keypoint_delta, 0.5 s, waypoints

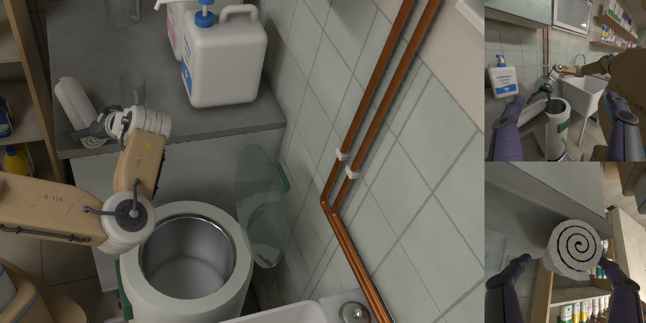R -271 840 802, -59 57 57, -67 3 -74, 106, tips 0 -63 146, 0 59 147. L -599 588 789, 91 8 -41, -40 -13 -91, 126, tips 0 75 146, 0 -74 147. Camera 1772, 9 76 65, 99 -12 0

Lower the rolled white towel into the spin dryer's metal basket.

R492512512499500498504501505t500502500i500501499 L500500500500500500500500500
